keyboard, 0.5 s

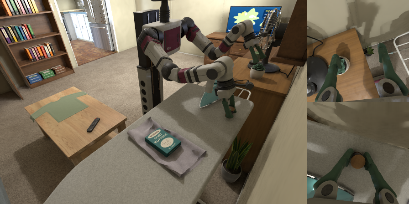R 311 461 563, 26 94 -22, -64 0 -77, 25. L 609 376 949, 40 78 -48, -73 -5 -68, 100. Camera 1367, -3 57 82, 100 6 0

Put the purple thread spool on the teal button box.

R> r25 x9
